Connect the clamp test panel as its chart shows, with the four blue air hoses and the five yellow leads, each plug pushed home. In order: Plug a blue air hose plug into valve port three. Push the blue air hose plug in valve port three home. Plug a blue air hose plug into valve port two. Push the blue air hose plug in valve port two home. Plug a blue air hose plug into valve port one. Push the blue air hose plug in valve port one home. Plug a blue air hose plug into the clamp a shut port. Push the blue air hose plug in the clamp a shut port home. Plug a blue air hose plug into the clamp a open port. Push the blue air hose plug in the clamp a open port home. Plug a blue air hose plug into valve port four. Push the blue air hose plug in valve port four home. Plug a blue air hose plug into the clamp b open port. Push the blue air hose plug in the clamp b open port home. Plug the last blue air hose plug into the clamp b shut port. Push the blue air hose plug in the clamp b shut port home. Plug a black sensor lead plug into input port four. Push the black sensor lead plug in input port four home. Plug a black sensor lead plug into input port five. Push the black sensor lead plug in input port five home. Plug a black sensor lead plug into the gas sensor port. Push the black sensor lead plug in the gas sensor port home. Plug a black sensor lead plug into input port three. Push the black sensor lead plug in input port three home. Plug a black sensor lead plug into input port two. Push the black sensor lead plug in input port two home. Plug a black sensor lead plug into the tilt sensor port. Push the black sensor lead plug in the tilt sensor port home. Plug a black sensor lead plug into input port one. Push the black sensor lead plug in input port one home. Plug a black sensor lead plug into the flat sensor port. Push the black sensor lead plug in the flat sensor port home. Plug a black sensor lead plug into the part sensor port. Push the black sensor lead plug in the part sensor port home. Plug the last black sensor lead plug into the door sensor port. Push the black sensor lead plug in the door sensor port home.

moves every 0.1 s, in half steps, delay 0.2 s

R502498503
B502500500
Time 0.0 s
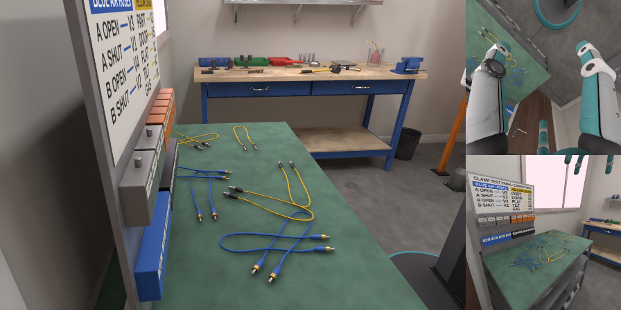C527 R621498397500600500499500400158t500410647i585472647m553573647r447573647l415472647e703430459

B509498500
B517496500
B526495500
B533494501
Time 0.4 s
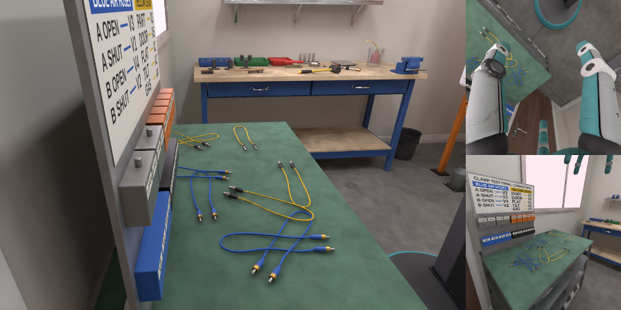C527 R620498398499600500499500400158t500410647i585472647m553573647r447573647l415472647e701430459

B540492501
B544491501
B548490500
B550490500
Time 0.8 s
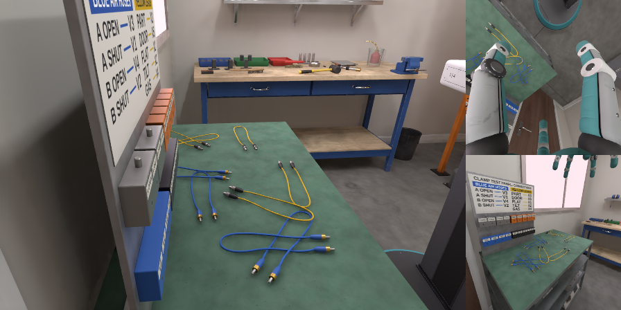C527 R604498401499600500499500400158t500410647i585472647m553573647r447573647l415472647e688430462

B551490501
B550490501
B548491501
B544492501
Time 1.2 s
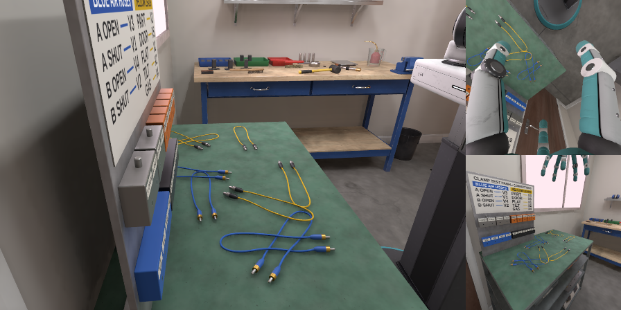C527 R582498406500600500499500400158t500410647i585472647m553573647r447573647l415472647e666430467

B539492500
B532493500
B525495500
B517497500
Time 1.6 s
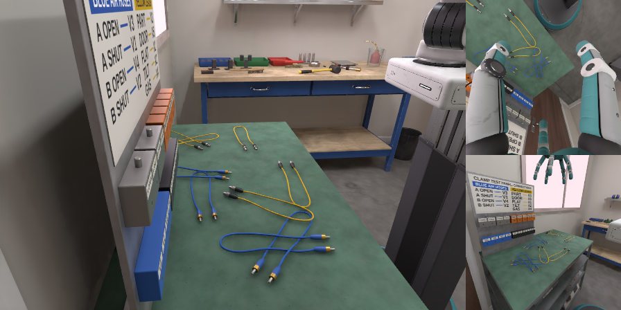C527 R563498409500600500499500400158t500410647i585472647m553573647r447573647l415472647e647430471

B508499500
hold
hold
hold
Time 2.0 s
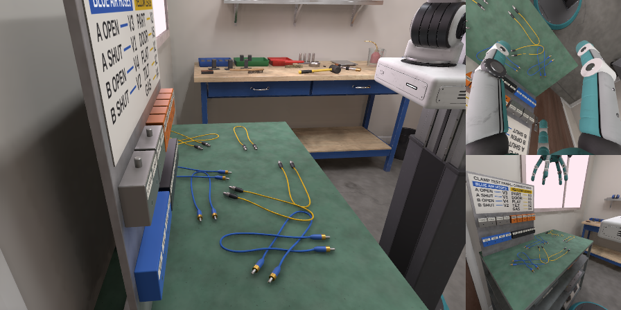C527 R557498410500600500499500400158t500410647i585472647m553573647r447573647l415472647e639429473

hold
hold
hold
hold
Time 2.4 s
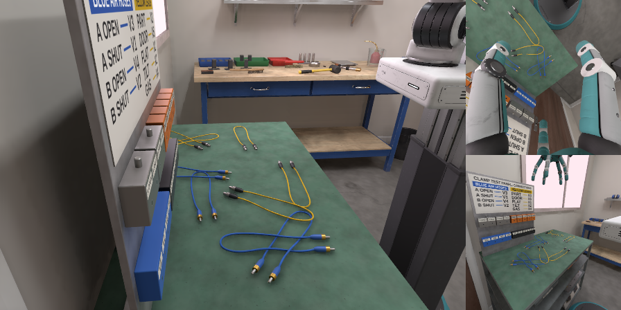C527 R558498410500600500499500400158t500410647i585472647m553573647r447573647l415472647e639430472

R483530508498510497500t500501500i499500500l501500500
R463566514494518492500t500504500i496501500m498497500r502497500l504501500
R451586518493524488500t500507500i493502500m495494500r505494500l507502500
R449588519493528488500t500510500i491503500m494492500r506492500l509503500
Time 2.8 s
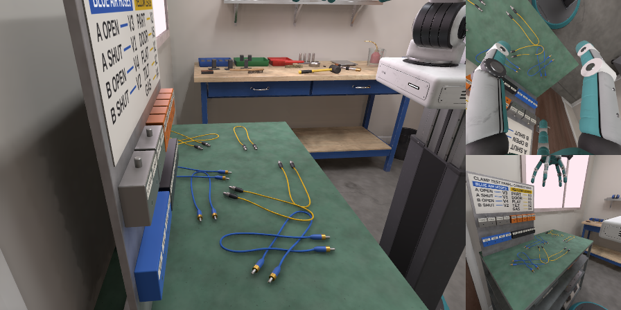C527 R555503411501600498494499400158t500411647i585472647m553573647r447573647l415472647e638430472

R449588519493532488500t500510500i490503500m494491500r506491500l510503500
R451584518490532487500t500509500i490504500m494491500r506491500l510504500
R454578519490532487500t500506500i490504500m494491500r506491500l510504500
R455574517490532487500t500505500i490504500m493491500r507491500l510504500
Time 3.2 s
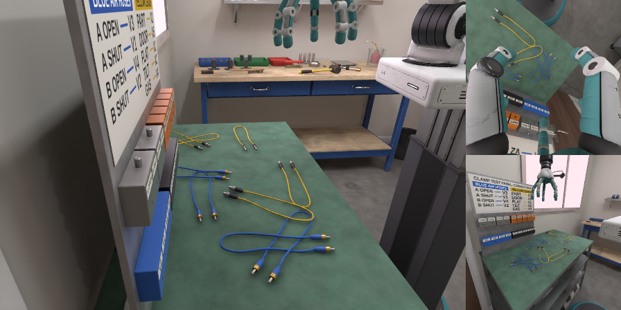C527 R545520414510599493475496403143t500421647i575475647m547564647r453564647l425475647e626433467

R458572518490532487500t500505500i490503500m493491500r507491500l510503500
R458570518492532486500t500506500i490503500m493491500r507491500l510503500
R460566516493532488500t500507500i489503500m493491500r507491500l511503500
R461564515491532489500t500508500i489503500m493491500r507491500l511503500
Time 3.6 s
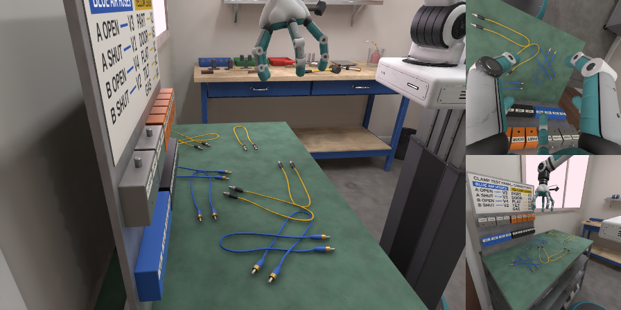C527 R534539417518597481449493414117t500429647i562480647m538552647r462552647l438480647e612439465

R463562514490532487500t500509500i489503500m493491500r507491500l511503500
R461564515490532487500t500509500i489504500m493490500r507490500l511504500
R461566515490532487500t500509500i489504500m493490500r507490500l511504500
R463566514490532487500t500509500i489504500m493490500r507490500l511504500
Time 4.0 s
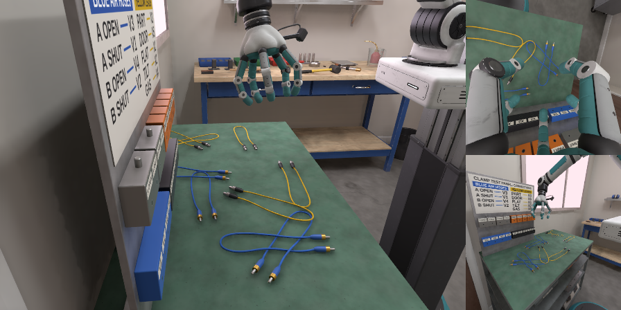C527 R525554419522593470429495429093t500439647i550484647m530542647r470542647l450484647e599447465

R464566516492532486500t500510500i488504500m493490500r507490500l512504500
R462568517492532486500t500511500i489503500m497495500r503495500l511503500
R461568515491532489500t500511500i494502500m497495500r503495500l506502500
R460568516491534489500t500511499i496501499m498497499r502497499l504501499
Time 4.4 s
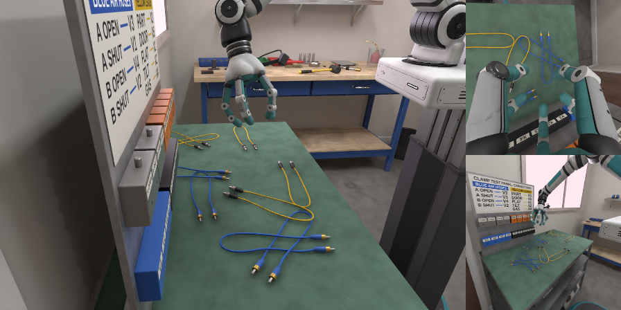C527 R516569422524588459414500449067t500451647i537488647m522531647r478531647l463488647e587458467

R460570516490534487500t500508500
R458574518490532487500t500507498i489504496m493491496r507491496l511504496
R455578517490532487500t500501500i499500500m499499500r501499500l501500500
R454580516492532486500t500503500i501500501l499500501
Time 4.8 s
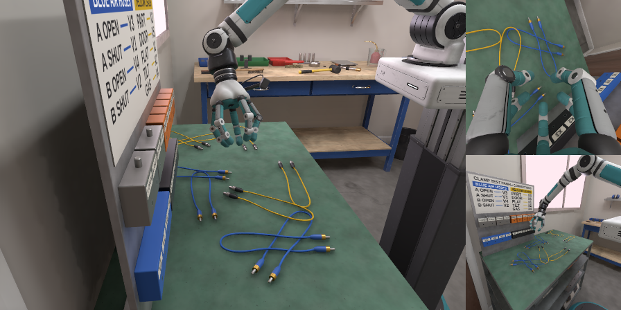C527 R506585425521583448404506471054t500463647i532490646m520527646r480527646l468490646e576471470

R454582519493532488500t500506499i496501499m497496499r503496499l504501499
R455584520491530489500t500515495i483506492m489485492r511485492l517506492
R456580519493526491500t500501501i502499501m501502501r499502501l498499501
R461568515495522494500t500496502
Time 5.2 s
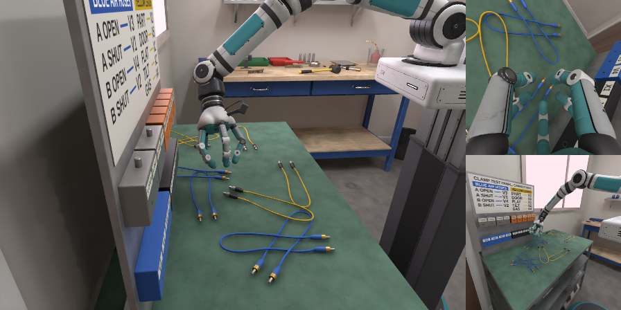C527 R497600427517578440402515491047t500466646i529490646m518525646r482525646l471490646e567490473

R476540508496514498500
R491514502
R498500501
R503498500500500500500i501500500r499501500l499500500
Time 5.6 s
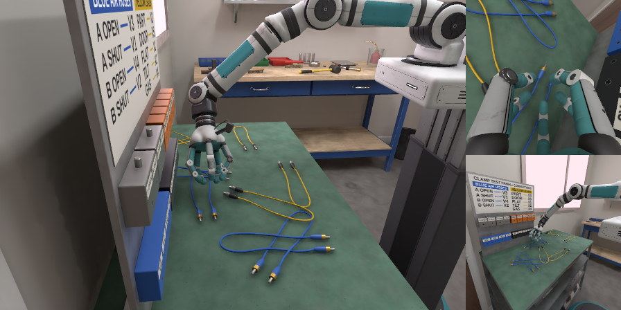C527 R488615430512574434402521506048t500467647i530490647m518526647r482526647l470490647e563507476

hold
hold
R502498503
hold
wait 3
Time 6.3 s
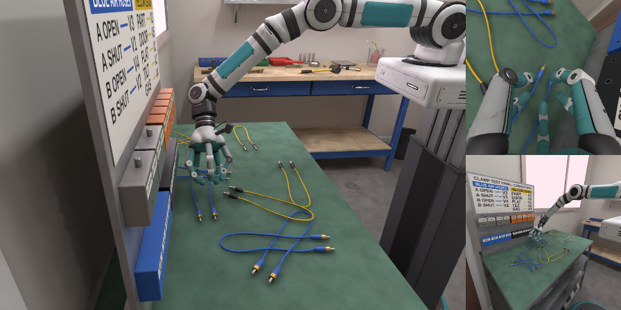C527 R488615430512574434402521506050t500467647i531490647m519526647r481527647l469490647e563508476

hold
R504494502
hold
R502496503
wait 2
R511520469
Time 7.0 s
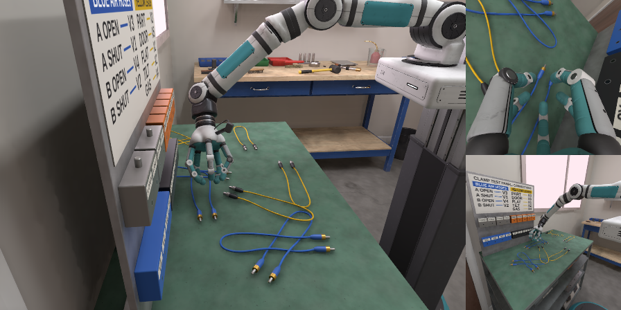C527 R488615430512574434402521506050t500467647i531490647m519526647r481527647l469490647e563508476

R518544438500498500500
R517550434
R511538449500498500500
R508532468
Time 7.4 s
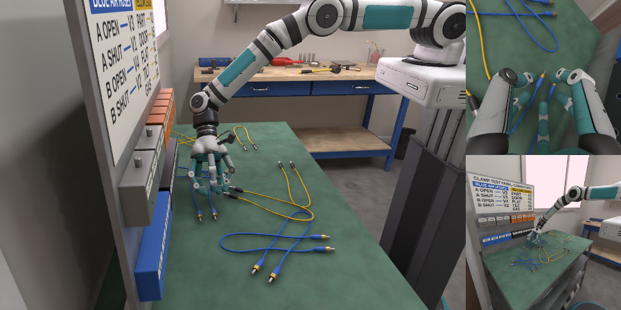C527 R490621421513574434402521505050t500467647i531490647m519526647r481527647l469490647e563511473

R508530484t500502500i498501500m499498500r501498500l502501500
R507520492t500506500i494502500m497495500r503495500l506502500
R503510498t500509500i491503500m495493500r505493500l509503500
R504510499t500511500i489503500m493491500r506492501l510504500
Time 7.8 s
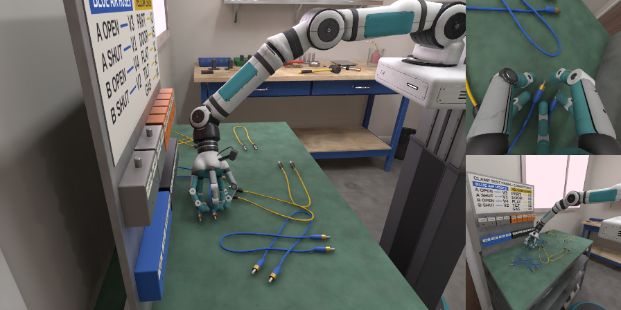C527 R491629415513574434402521504048t500468647i530490647m519526647r482526646l470490647e564519468

R506510501t500511500i488504500m493490500r506491501l511504500
R506508501t500511500i488504500m493490500r505490501l511505500
R504506499t500506499i494502499m496495499r501495500l504503500
Rt500506499i494502499m496495499r501494499l505504499
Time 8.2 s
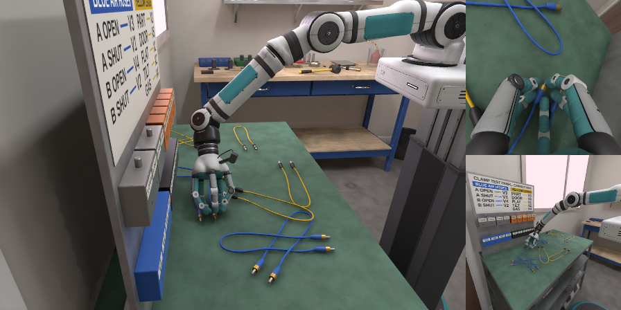C527 R491630415513575435402521505024t500480647i519494648m512516647r490517647l482493647e564521468

Rt500504498i494502497m497495497r501493497l505505497
Rt500509495i486505492m492488492r507485492l514508492
R506496501t500515490i477507484m486481484r512477484l523511483
R506480501t500517489i476508481m485480482r514474480l526513480
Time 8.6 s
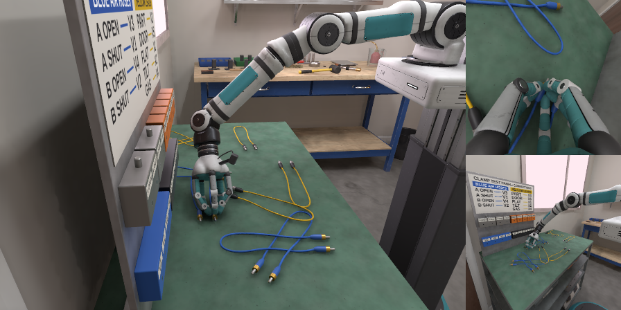C527 R492631415513575435402521505012t500487646i511496646m507510646r494515647l486492647e564522468

R502456503t500515491i479507484m488483485r512476482l523512482
R505430503t500510494i485506489m492488490r508481487l517511487
R508420504t500505497i490504494m495493495r505486492l512509492
R505444503t500501500i496502498m499497499r501490496l506506497
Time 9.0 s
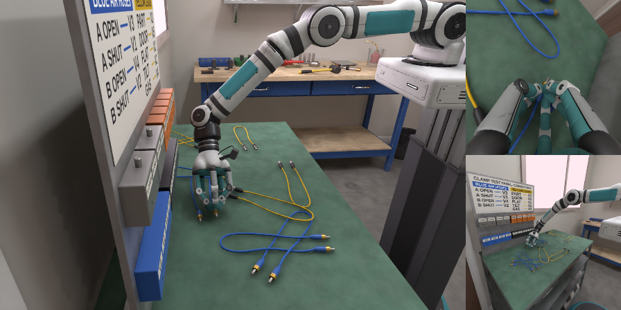C527 R492625414513574434402521504005t500491644i508497644m504507643r496514646l489492645e564517468

Rt500501500i496501498m499498499r500491496l505506497
Rr501490496
R501498502t500504498i494503497m497496498r502489495l508507495
Rt500505498i492503496m497495497r503488494l510507494
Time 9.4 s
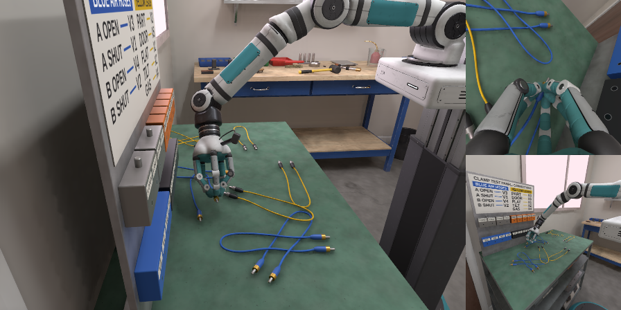C527 R493616415513574434402521505008t500489645i509496645m505507644r495515647l488492647e564506468

R504494499498502501500t500506497i491504495m496494496r504486493l511508493
R509490483497514500500t500506496i490504493m495493495r505485492l512508492
R513484465495528497500t500507496i488504493m494491494r506484491l513509492
R515482458493536495500t500508496i487504492r506483491l514509491
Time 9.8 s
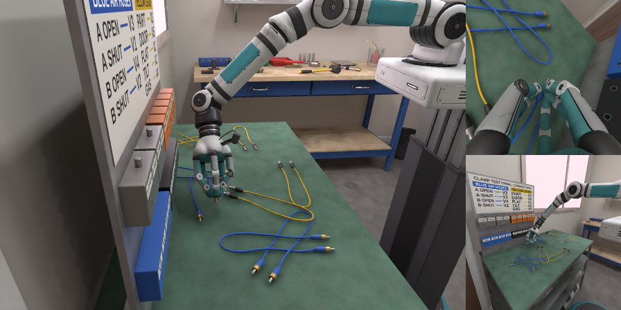C527 R493616414512574434402521506007t500490645i509497645m505507644r495515647l488492646e564506468

R514482459495536494500i488504492m494491494r506484491
R512484463498536497500t500503498i494502496m498496498r502489495l508507495
R511484466499538498500t500498501i503499501m503503502r499496499l500504500
R514484466502538499500m503503502r498495499
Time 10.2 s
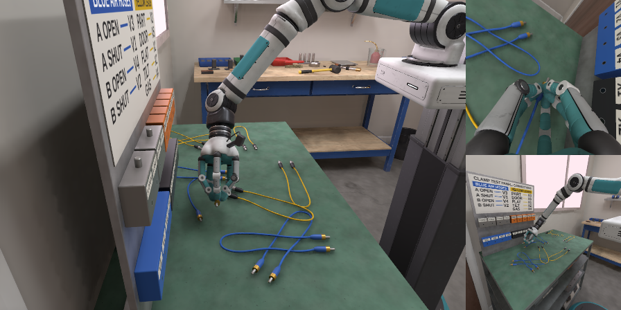C527 R495613406499571430407525527006t500490645i509497645m504507644r495514647l488492646e567496464

R514484466503536498500t500499501r499494499l501506500
R513486465504536499500r499492498
R512486463508536501500r499491498l504507498
R512486463510536500500r499490497l505508497
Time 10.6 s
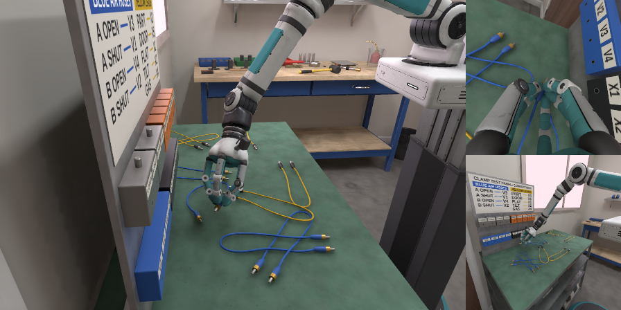C527 R497610397478572435421526555011t500488646i512496647m507510646r494515648l486492648e571486458

R512484463510534500500r499489497
R513486462512534499500r498488496l506509496
R512486460510536497500r498487496l506510496
R512484460510536497500r498487495l507510495
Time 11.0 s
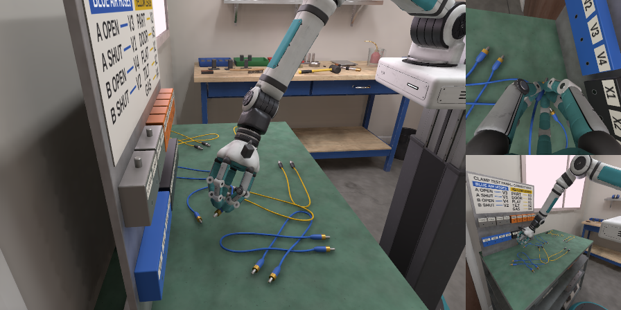C527 R498608389463577448438521576011t500487647i512496647m507510646r494515648l486493649e578479449

R512482463509534498500r498486495l507511495
R508486471504526499500r498485494l508512494
R505492483503516500500l508512493
Rr498484493l509513493
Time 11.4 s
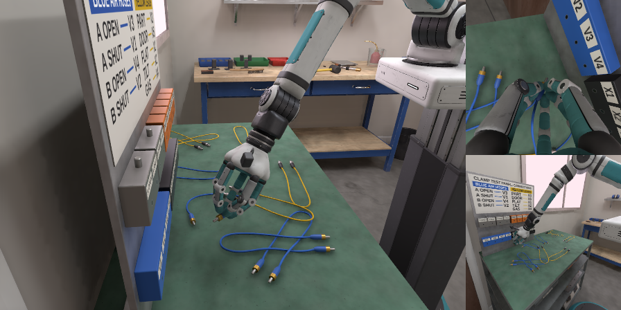C527 R500605381454581464460517590011t500487647i512496647m507510646r493514648l486493649e584476440

R503498500500502500500r498483493l509514493
Rl509514493
Rr497482492l510515492
Rr497481492
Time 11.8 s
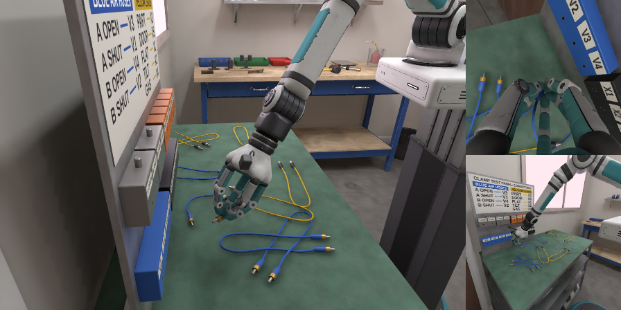C527 R500605379452581467465516592010t500487647i512496647m507510646r494514648l486493648e586476438

Rl511516491
Rr497480491
Rl511517490
Rr497479491l512518490
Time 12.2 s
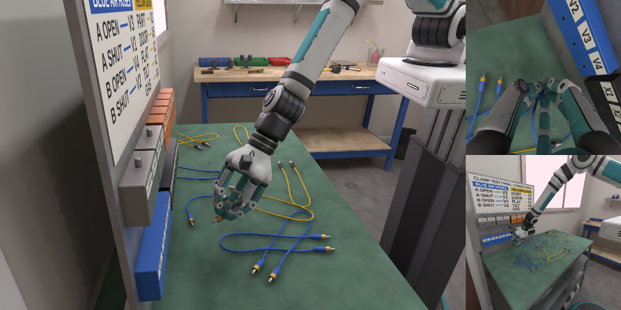C527 R500605379452581467465516592010t500487647i512496647m507510646r494513648l486493648e586476437

Rr496478491
Rr496478490l512519489
Rr496477490l513519489
Rr496476489l513520488
